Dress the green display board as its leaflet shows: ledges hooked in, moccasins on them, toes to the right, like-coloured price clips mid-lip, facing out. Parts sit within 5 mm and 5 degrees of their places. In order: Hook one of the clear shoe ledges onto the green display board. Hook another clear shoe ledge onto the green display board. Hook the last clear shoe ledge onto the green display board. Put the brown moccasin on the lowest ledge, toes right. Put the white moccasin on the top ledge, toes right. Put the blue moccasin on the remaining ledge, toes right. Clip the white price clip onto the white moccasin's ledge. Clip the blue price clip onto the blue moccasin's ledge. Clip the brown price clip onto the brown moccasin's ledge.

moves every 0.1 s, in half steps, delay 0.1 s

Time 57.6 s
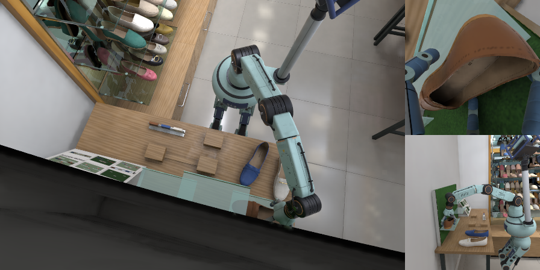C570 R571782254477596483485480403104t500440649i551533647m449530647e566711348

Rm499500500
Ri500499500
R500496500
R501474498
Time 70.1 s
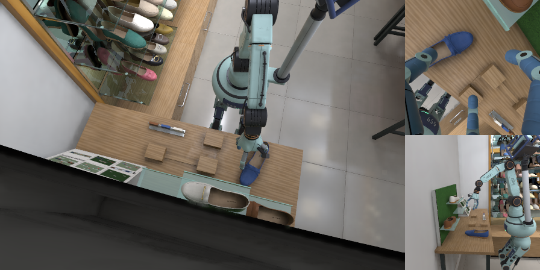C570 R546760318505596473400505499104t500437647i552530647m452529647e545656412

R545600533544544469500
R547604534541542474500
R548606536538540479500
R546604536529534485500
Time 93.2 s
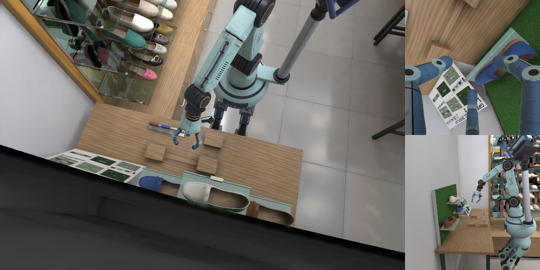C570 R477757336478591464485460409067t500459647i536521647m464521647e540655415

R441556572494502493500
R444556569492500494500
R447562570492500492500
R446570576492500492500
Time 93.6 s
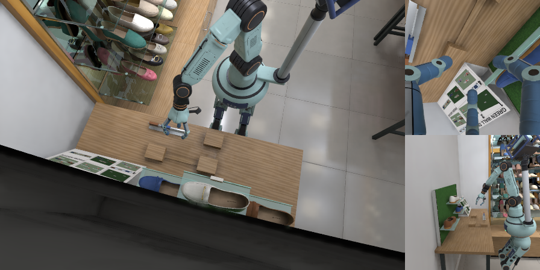C570 R465770352483590459482457412067t500459647i536521647m464521647e533657412

R447576578494500493500
R451582579495500495500
R457588580497500497500
R464588574
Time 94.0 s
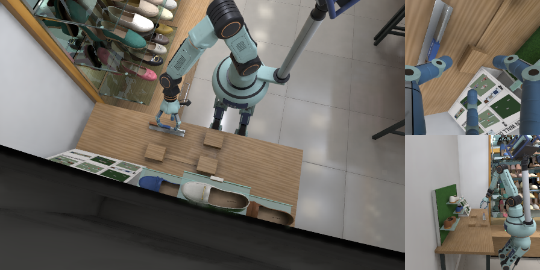C570 R454786368489588454479453414067t500459647i536521647m464521647e516662409

R467584568500500500500
R475572551
R483558533
R491534514500502502500
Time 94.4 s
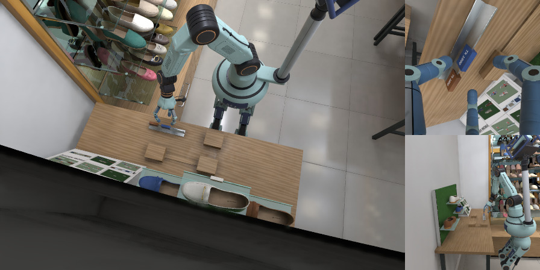C570 R448803381490588454479452415067t500459647i536521647m464521647e498671411

hold
hold
hold
R498524492502500500500
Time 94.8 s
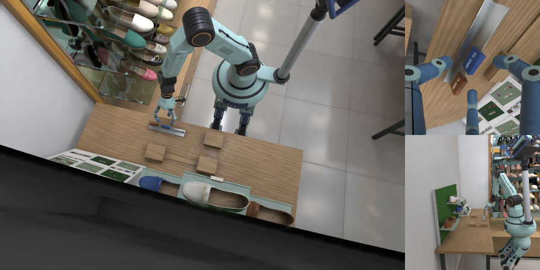C570 R447806382489588454479452415067t500459647i536521647m464521647e494674411

R499546486
R497548486
R498534490
R499518496
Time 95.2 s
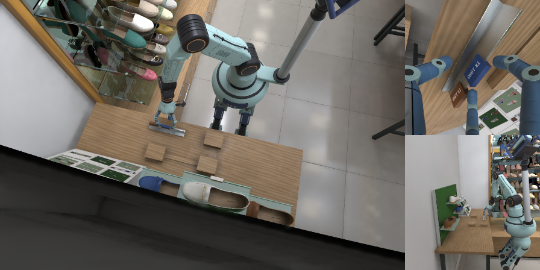C570 R447814380489588454479453414067t500459647i536521647m464521647e489679408

hold
R500500500
hold
Ri492495500m509495500
hold
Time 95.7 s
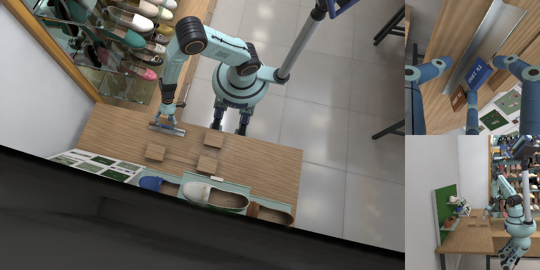C570 R447816380489588454479453414067t500459647i536521647m464521647e487680407

hold
Ri493496499m507496499
Ri490494498m510494498
Ri486493497m513493496
Ri484491495m515491495
Ri481491494m517491494
Rm518491493
hold
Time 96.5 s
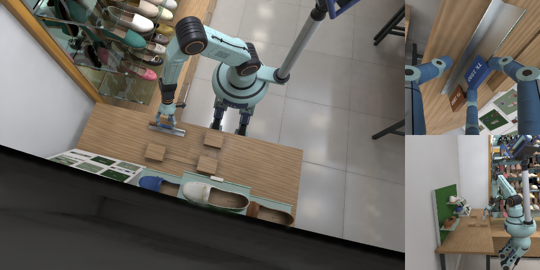C570 R447816379489588454479453414058t500459647i530516647m469516647e487680407

hold
R501482504
R502462500
R502448481502500501500
R502446454503502505500
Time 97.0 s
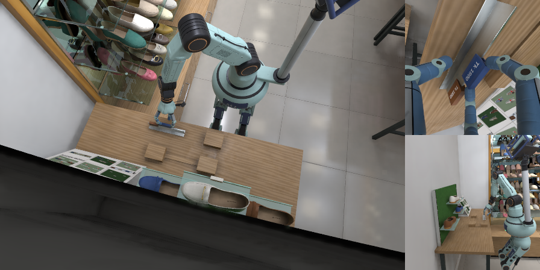C570 R447810379489588455479453414055t500459647i530512647m470512646e490678408

R503446425511504512500
R507448408516504517500
R510450403514504517500
R510452403507504513500
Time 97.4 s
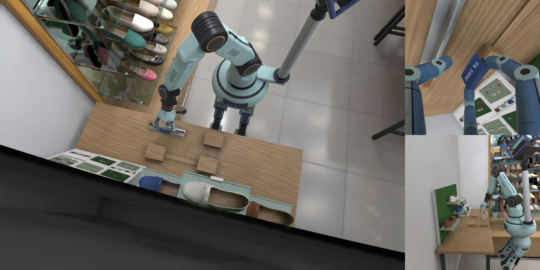C570 R448799363479591463481459411055t500459647i530512647m469511646e504670402

R510454403494500501500
R514454402486498491500
R518456403482496486500
R522458404482494486500
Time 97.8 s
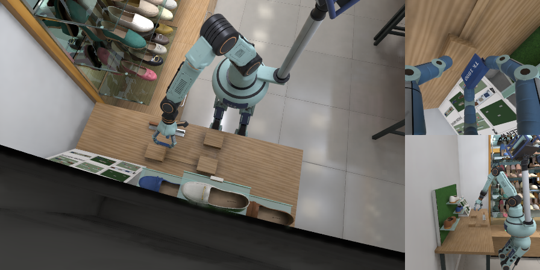C570 R450789341479589459481455413055t500459647i530512647m469511646e512668397

R524460404485496489500
R526462403488498493500
R526466410493498496500
R524472418495498497500
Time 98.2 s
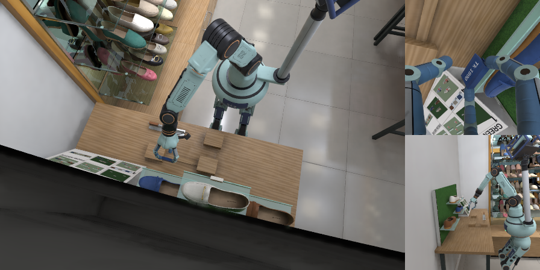C570 R456781321487586451479449416055t500459647i530512647m469511646e514669393

R515486435
R507500453
R503506477
R501502494
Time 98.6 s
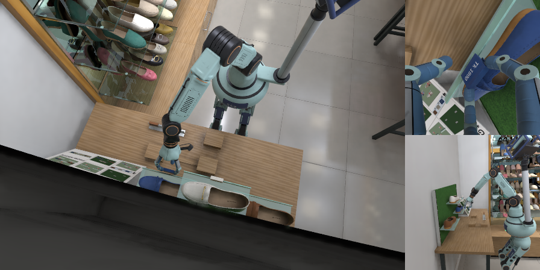C570 R459779308488586450479448417055t500459647i530512647m469511646e515671388

hold
hold
hold
R497504497502498500500
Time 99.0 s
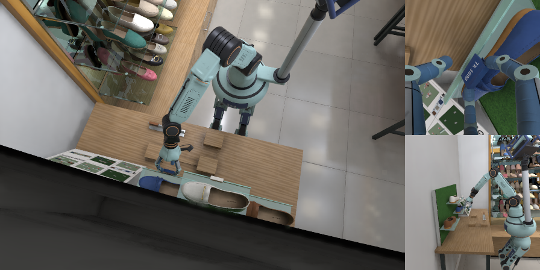C570 R459779308488585450479448417055t500459647i530512647m469511646e515672388

R497508495504498499500
R496508493504498499500
R498506492
R499504494
